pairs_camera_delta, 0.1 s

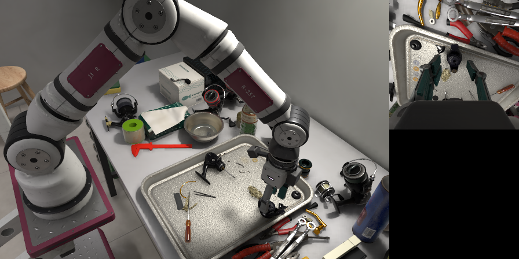R 198 179 798, 0 75 66, -65 50 -57, 56. Camera 722, 0 -75 -66

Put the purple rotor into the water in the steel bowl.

position x=+0 y=+10 z=+10 rotation rx=+0.0 ry=+0.6 rz=+0.5
